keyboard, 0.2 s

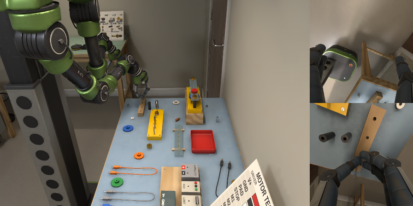R -116 770 1381, 0 100 0, -94 0 -35, 0, tips 0 -8 145, 12 5 146, -12 8 147. L -296 737 1673, -1 100 -1, 96 1 26, 126, tips 0 75 145, 12 -74 147, -12 -74 147. Base. Camera 851, -3 51 86, 100 5 0

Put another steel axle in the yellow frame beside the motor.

R> r10 s1
